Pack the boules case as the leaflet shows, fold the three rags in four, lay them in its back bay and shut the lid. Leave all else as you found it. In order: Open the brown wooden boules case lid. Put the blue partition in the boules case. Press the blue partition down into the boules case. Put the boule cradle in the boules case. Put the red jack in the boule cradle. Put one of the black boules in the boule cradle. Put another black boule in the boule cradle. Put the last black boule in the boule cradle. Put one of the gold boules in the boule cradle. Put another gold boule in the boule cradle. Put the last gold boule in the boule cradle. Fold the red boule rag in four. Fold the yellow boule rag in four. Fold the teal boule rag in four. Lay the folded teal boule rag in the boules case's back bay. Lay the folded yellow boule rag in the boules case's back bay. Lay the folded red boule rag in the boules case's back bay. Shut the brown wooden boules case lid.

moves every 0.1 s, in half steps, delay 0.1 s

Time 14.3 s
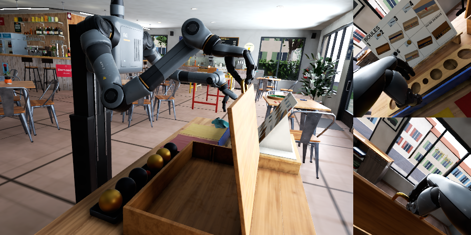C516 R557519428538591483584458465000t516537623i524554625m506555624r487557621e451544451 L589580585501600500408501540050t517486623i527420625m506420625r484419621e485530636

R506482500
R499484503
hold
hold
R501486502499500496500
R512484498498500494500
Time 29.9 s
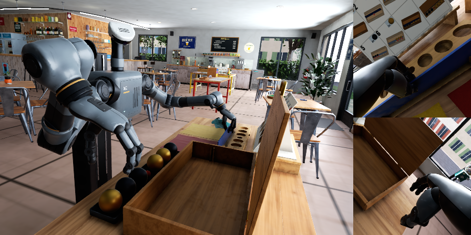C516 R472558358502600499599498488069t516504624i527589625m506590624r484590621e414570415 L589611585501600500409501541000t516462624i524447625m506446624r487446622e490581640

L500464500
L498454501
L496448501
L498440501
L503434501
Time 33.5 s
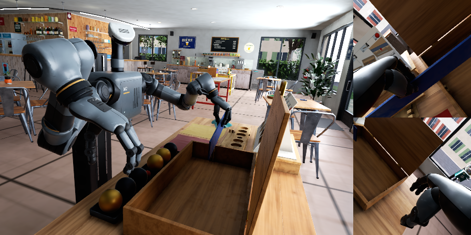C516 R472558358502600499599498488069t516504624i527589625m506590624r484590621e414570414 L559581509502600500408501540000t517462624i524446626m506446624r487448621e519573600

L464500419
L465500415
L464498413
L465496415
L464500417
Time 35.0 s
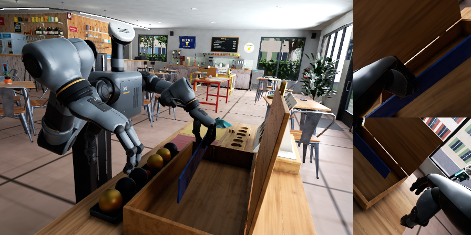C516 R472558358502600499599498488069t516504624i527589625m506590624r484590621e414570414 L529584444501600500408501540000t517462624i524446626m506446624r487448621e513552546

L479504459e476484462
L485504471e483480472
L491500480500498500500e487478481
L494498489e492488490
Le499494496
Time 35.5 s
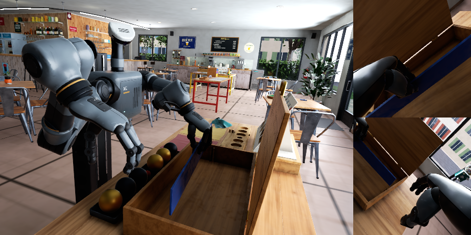C516 R472558358502600499599498488069t516504624i527589625m506590624r484590621e414570414 L525584437501600500408501539000t517462624i524446626m506446624r487448621e508548539

hold
hold
hold
hold
hold
L499498503499502498500e506490504
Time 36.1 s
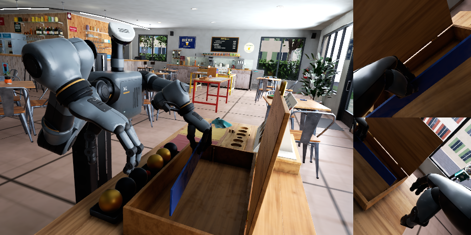C516 R472558358502600499599498488069t516504624i527589625m506590624r484590621e414570414 L525584437501600500408501539000t517462624i524446626m506446624r487448621e508548539

L499500504499504498500e510484509
L499500504500506500500e509488514
L499500503498508501500e509494507
L501500502498506501500
L499502503500506500500t506462480m500506497r500506497
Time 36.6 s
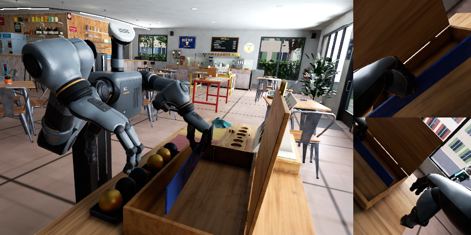C516 R472558358502600499599498488069t516504624i527589625m506590624r484590621e414570414 L525585437502600499410502544000t517462624i524446626m506446624r487448621e510545542

L497504503
L499506503499502498500
L501508502
L503508501
L502506499
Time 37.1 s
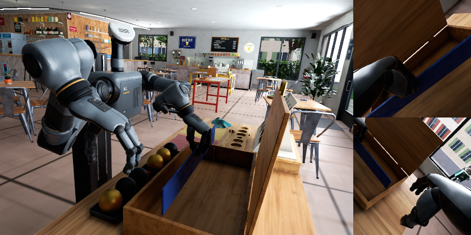C516 R472558358502600499599498488069t516504624i527589625m506590624r484590621e414570414 L525587438502600499411503546000t517462624i524446626m506446624r487448621e511547542

hold
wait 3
L501500502
L500502500
L499502498
L499500496
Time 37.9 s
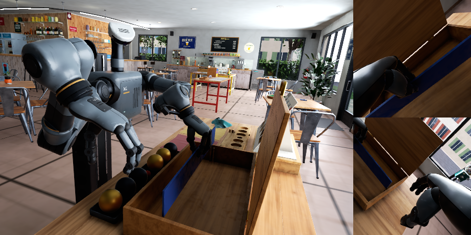C516 R472558358502600499599498488069t516504624i527589625m506590624r484590621e414570414 L525588437502600499411502546000t517462624i524446626m506446624r487448621e511547542

L499500498
L500502500
L500504500
L498506501
L498506501
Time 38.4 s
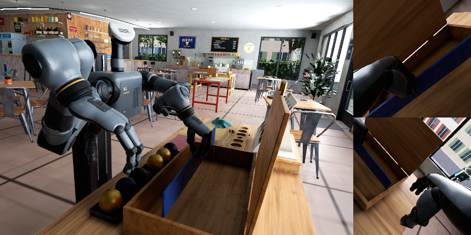C516 R472558358502600499599498488069t516504624i527589625m506590624r484590621e414570414 L525589437502600499411502546000t517462624i524446626m506446624r487448621e510548542

L498506501
L498504501
L498504501
hold
hold
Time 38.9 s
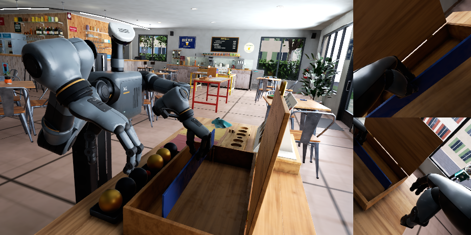C516 R472558358502600499599498488069t516504624i527589625m506590624r484590621e414570414 L525591437502600499411503546000t517462624i524446626m506446624r487448621e510548542

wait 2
L500500500
hold
L499500498
L499500498
L500502500
L501504502499500503500
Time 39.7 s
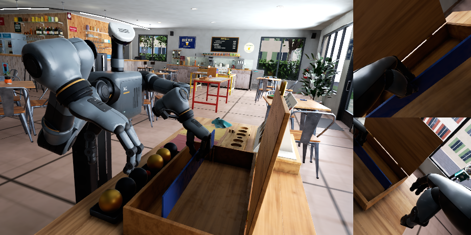C516 R472558358502600499599498488069t516504624i527589625m506590624r484590621e414570414 L525591436502600499411503546000t517462624i524446626m506446624r487448621e510549541

L503504501
L503504501
L501504502
hold
L501500502498500501500
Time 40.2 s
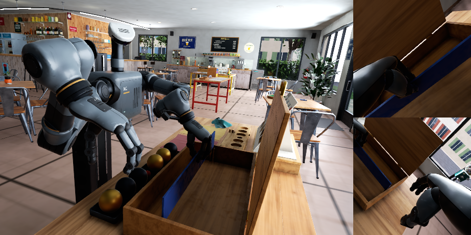C516 R472558358502600499599498488069t516504624i527589625m506590624r484590621e414570414 L525593437501600498411502546000t517462624i524446626m506446624r487448621e510550542

hold
hold
hold
hold
L498498501
L496498501
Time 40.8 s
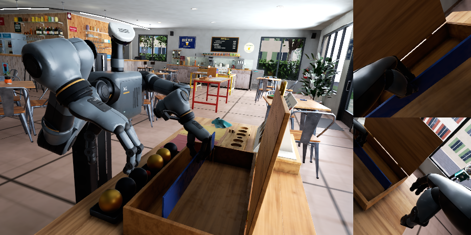C516 R472558358502600499599498488069t516504624i527589625m506590624r484590621e414570414 L525593437501600498411502546000t517462624i524446626m506446624r487448621e510550542

hold
L499502503
hold
L500504500
L500504500497500499500
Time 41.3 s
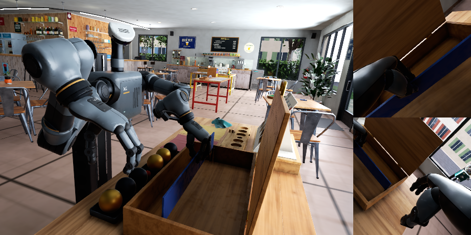C516 R472558358502600499599498488069t516504624i527589625m506590624r484590621e414570414 L525593437501600498411502546000t517462624i524446626m506446624r487448621e511550542

L499506503
L498504505498500501500
hold
L499500503
hold
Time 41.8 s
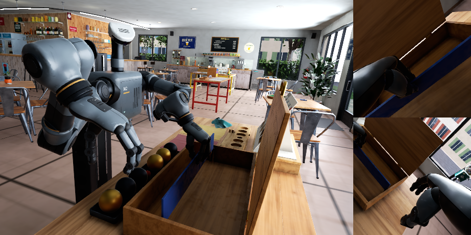C516 R472558358502600499599498488069t516504624i527589625m506590624r484590621e414570414 L525595437501600496411503546000t517462624i524446626m506446624r487448620e511551544

hold
L501502502
L501506502
L501510502498500501500
L501514502
L503516501
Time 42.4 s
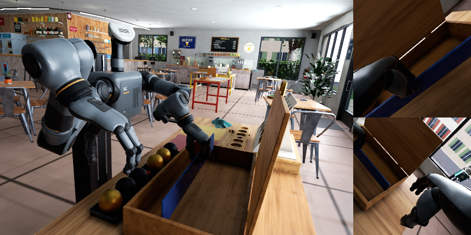C516 R472558358502600499599498488069t516504624i527589625m506590624r484590621e414570414 L525596437501600496411503546000t517462624i524446626m506446624r487448620e511552544

L503518501498500501500
L501520504
L501520504
L501524504t505462481m500505498r500504498
L503530503
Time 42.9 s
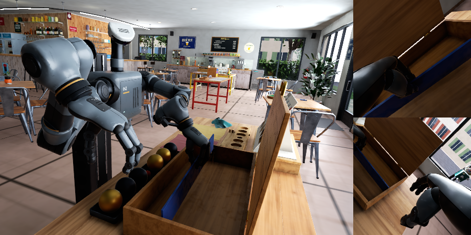C516 R472558358502600499599498488069t516504624i527589625m506590624r484590621e414570414 L525599437501600494411504546000t517462624i524446626m506446624r487448620e511554544

L503538503t506462480m500508496r500503499e501508502
L503546503
R505502496501500502500 L503552503
L503552503
L503546503
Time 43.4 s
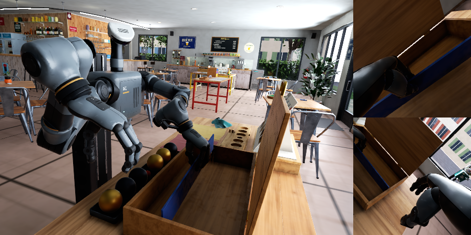C516 R472557358501600499599498488069t516504624i527589625m506590624r484590621e414570414 L525602437501600494411504546000t517462624i524446626m506446624r487448620e511555544

L503544503
L503546503
L503548501
L503540501
L501538504
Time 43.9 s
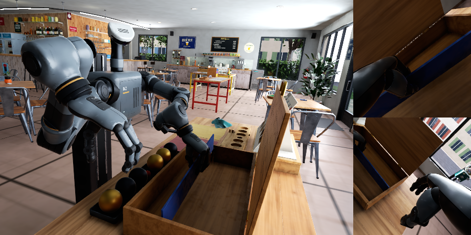C516 R472557358501600499599498488069t516504624i527589625m506590624r484590621e414570414 L525605437501600493411504546000t517462624i524446626m506446623r487447620e511557544

R505504496
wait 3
L501534502
L501530502
L501522502
L501516502
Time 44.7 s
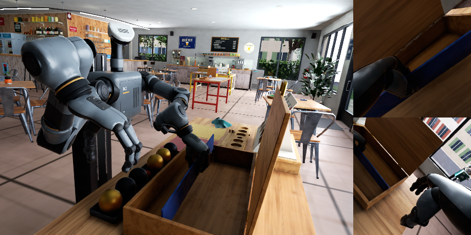C516 R471557358501600499599498488069t516504624i527589625m506590624r484590621e414570414 L525605437501600493411504546000t517462624i524446626m506446623r487447621e511557544

L501508502
L501500504
L501494504
L503488501
L503484503
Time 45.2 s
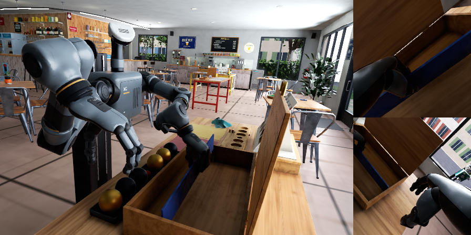C516 R472558358501600499599499488069t516504624i527589625m506590624r484590621e414570414 L525605437500600495411503546000t517462624i524446626m506446624r487447621e511556544

L501480504
L501478502
L501476502
hold
hold
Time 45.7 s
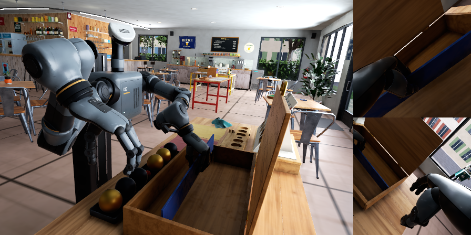C516 R472558357501600499599499488069t516504624i527589625m506590624r484590621e414570414 L525604437500600495411502546000t517462624i524445626m506446624r487447621e511556544

hold
hold
L499486503
L499488503
L501494502
L501496502
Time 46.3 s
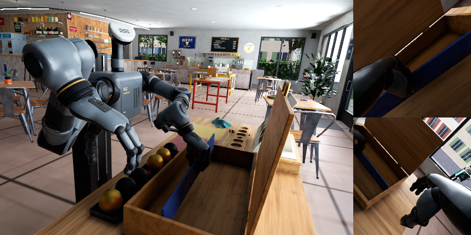C516 R472558358501600499599499488069t516504624i527589625m506590624r484590621e414570414 L525604437500600495411503546000t517462624i524446626m506446624r487447621e511556544

L501498502
L503496501
L503498501
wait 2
Lt502479492i499513495m500504498r500502499
Lt501500500i500501500m500501500r500501500
Lt500501500i500499500m500499500r500499500
L501500502t500500499i500498500m500498500r500498500
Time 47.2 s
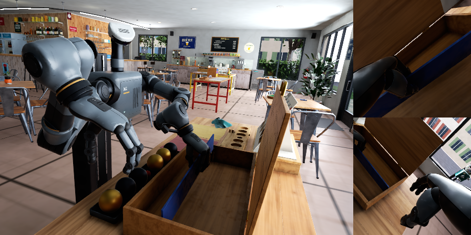C516 R472558358501600499599499488069t516504624i527589625m506590624r484590621e414570414 L525605437501600494411503546003t517465625i524446626m506446624r487448621e511556544

Lt500500499i500497500m500497500r500497500
Lt500500499i500497500m500496500r500496500
Lt500506499i501490499m500491500r499491500
Lt500512499i501487499m500487500r499491500
Lt500512499i501487499m500487500r499488500
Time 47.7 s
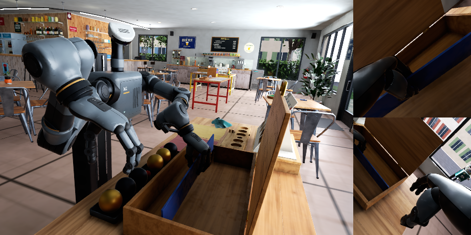C516 R472558358501600499599499488069t516504624i527589625m506590624r484590621e414570414 L526605437501600495411503546014t517469624i525439625m506439624r486440621e511556544

Lt500507500i501493500m500493501r499490500
Lt500502501
hold
L502498506t500499500
L506494517501498502500
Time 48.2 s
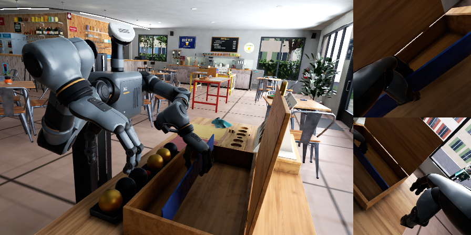C516 R472558358501600499599499488069t516504624i527589625m506590624r484590621e414570414 L525605437500600495411503546033t516478624i526429625m506429625r485429621e511556545

L515486535503496501500e521490529
L522478554504494499500e530486542
L526474567504494499500e534490554
L530474570504494501500e532492552
L528478571506494500500e528490554
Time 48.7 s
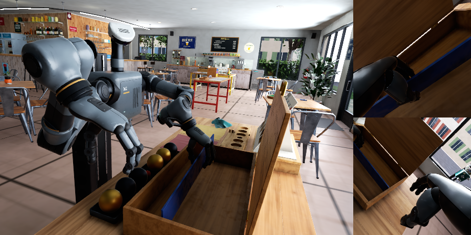C516 R472558358501600499599499488069t516504624i527589625m506590624r484590621e414570414 L530600450501600497409502542032t517478624i526429625m506429625r485429621e518554556

R500500500 L527482573
L527488575504496501500t500499500i500501500m500501500r500501500
L530492576
L532492576t500498500i500502500r500502500
L530494576t500499500i500501500e514496580
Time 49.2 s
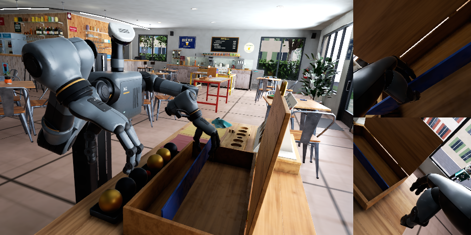C516 R472558358501600499599499488069t516504624i527589625m506590624r484590621e414570414 L538596469501600500408501539031t517477623i526430625m506430625r485429621e524554574

L527496569t500499500i500501500m500501500
L525496557
L519498542
L513498529
L509498518
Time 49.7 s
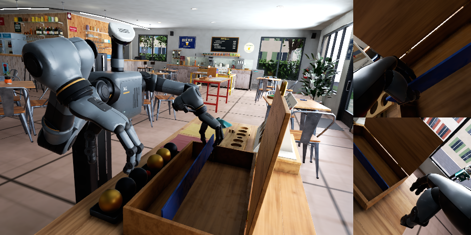C516 R472558358501600499599499488069t516504624i527589625m506590624r484590621e414570414 L545595485501600500408501539029t517476624i526431625m506431625r485431621e526554588

hold
hold
hold
Lt500495500i499506500m500506500r500504500
hold
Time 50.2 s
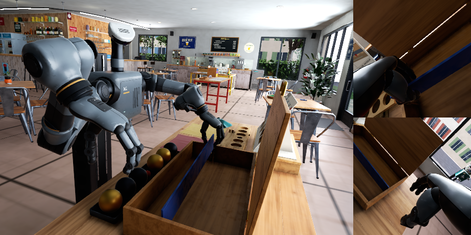C516 R472558358501600499599499488069t516504624i527589625m506590624r484590621e414570414 L546595486501600500408501539026t517475624i525432625m506432625r485431621e526554589

Li499506500m500506500r500504500
Lt500496500i499506500m500506500r500504500
Lt500496500i499506500m500506500r500504500
Lt500496500i499507499m500506499r500504500
Lt500496500i499507499m500506499r500504500
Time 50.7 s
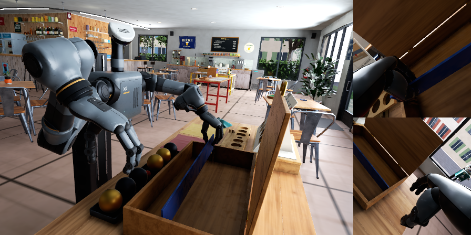C516 R472558358501600499599499488069t516504624i527589625m506590624r484590621e414570414 L546595486501600500408501539009t517468624i524443625m506442625r486438621e526554589

Lt500496500i499506500m500505500r500504500
Lt500495500m500505500r500504500
Lt501494498i500503498m500501499r501507500
Lt502480492i499510494m500504496r501509500
Lt504468485i499517491m500508495
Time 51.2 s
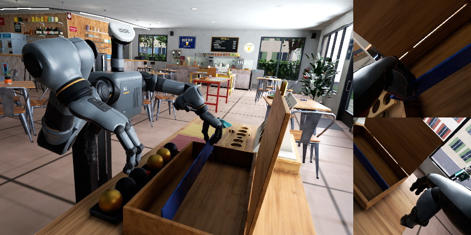C516 R472558358501600499599499488069t516504624i527589625m506590624r484590621e414570414 L545595486501600500408501539002t517464623i524447624m506446624r487446621e526554589

Lt505466483i498519490m500510495r500505498
Lr501507497
Li498520490
hold
Li498519491
hold
hold
L501498502
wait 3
L501500502
L501504502r501508496
L501508502
L501510502500500500500
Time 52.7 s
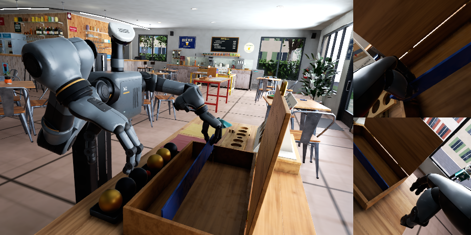C516 R472558358501600499599499488069t516504624i527589625m506590624r484590621e414570414 L545596486501600500408501540000t516464623i524447624m506447624r487447621e526554589

L501514502
L501518502
L501520502
L501522504
L501524504
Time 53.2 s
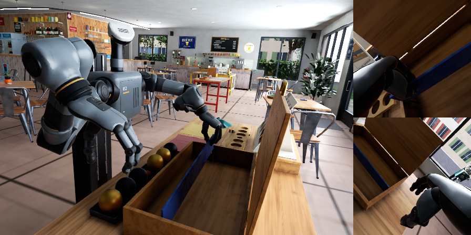C516 R472558358501600499599498488069t516504624i527589625m506590624r484590621e414570414 L545596486502600499408502540000t516463623i524448624m506447624r487448621e526555590

hold
Lt505466483r500505498
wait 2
L501526502
L502526499
hold
L501526497
L501526496
L502524495
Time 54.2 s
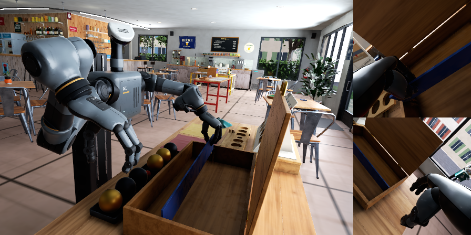C516 R472557358501600499599498488069t516504624i527589625m506590624r484590621e414570414 L545596486502600499408503540000t516464623i524448624m506447623r487447621e526555589

hold
L504526494
hold
R505504496
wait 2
L503528497
L503530497
L503532497
L501534497
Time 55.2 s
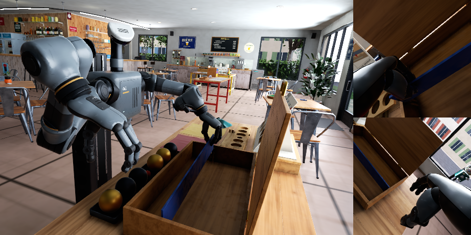C516 R471557359502600499599498488069t516504624i527589625m506590624r484590621e414570414 L546596486503600499408503540000t516464623i524448624m506448623r487448621e526555589

L501536497
L501538497
L501540497
L501540497
hold
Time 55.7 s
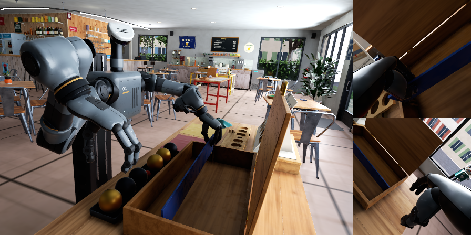C516 R471557358501600499599498488069t516504624i527589625m506590624r484590621e414570414 L546597486503600499408503540000t515464623i524449624m506448623r487448621e525556589

hold
L501538497
L501542497t505473489i499514494m500506498r500504498
L500546500t502490497i500505498m500502499r500501499
L500546500t500501500i500499500m500499500r500499500
L498544501t500501500r500499500e498510501
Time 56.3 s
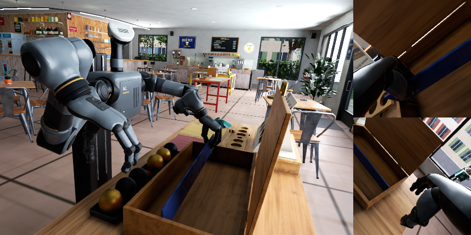C516 R471558358501600499599499488069t516504624i527589625m506590624r484590621e414570414 L546601485502600500408502540001t514465623i524448624m506447623r487447621e525558589

L497534503t500499500
L498522505t500499500
L498520505t500502500i500498500m500497500r500497500
L497518503t500504499i500497499m500497499r500496500
L499516503t500503499i500498499
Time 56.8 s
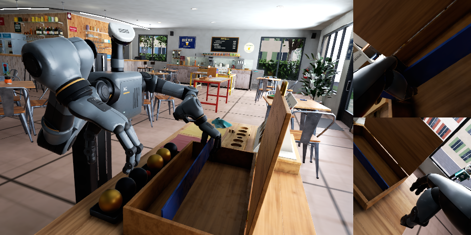C516 R472558358501600499599499488069t516504624i527589625m506590624r484590621e414570414 L546608486501600500408501540006t514467623i524445624m506444623r487444621e525560589

L498510501t500501500i500498500m500498500
L500508500t500499500i500499500m500499500
L500504500
Lt501499500i500499500m500499500r500499500
Lt502499501i500498501m500498501r500497500
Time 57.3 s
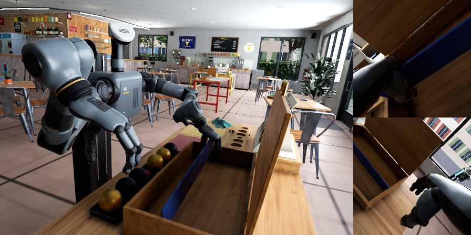C516 R472558358501600499599499488069t516504624i527589625m506590624r484590621e414570414 L545611486501600500408501540010t514468623i524442624m506442623r486442621e524561590

Li500497501
Lm500498501
L501502502r500499500
L503504501t501500500m500499501
L500508500
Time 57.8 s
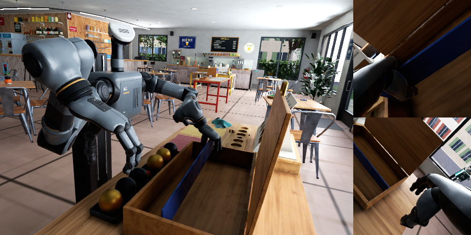C516 R472558358501600499599499488069t516504624i527589625m506590624r484590621e414570414 L546611487501600500408501539012t516468624i525439625m506439624r486439621e524561590

L499510498
L500512500
L500512500
L499514503
L499518503
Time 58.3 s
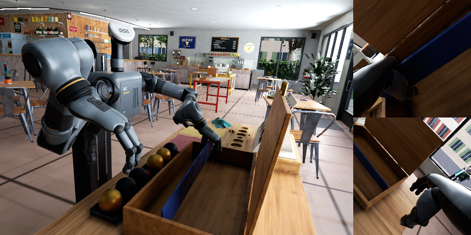C516 R472558358501600499599499488069t516504624i527589625m506590624r484590621e414570414 L546612486502600500408502540012t517468624i525439625m506439625r486439621e524562589

L498520501
L498522501
L499524503
hold
L497524503
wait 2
L497526503
hold
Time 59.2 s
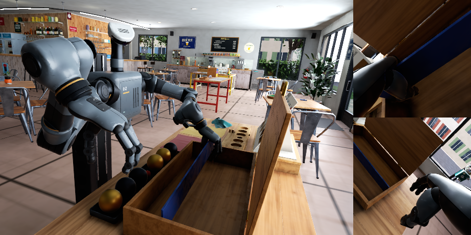C516 R471558358501600499599499488069t516504624i527589625m506590624r484590621e414570414 L546613486502600500408502540012t517468624i525439625m506439625r486439621e524562589

L497530503
L497534503
L497536503
L497540503
L497542503
L495544504
hold
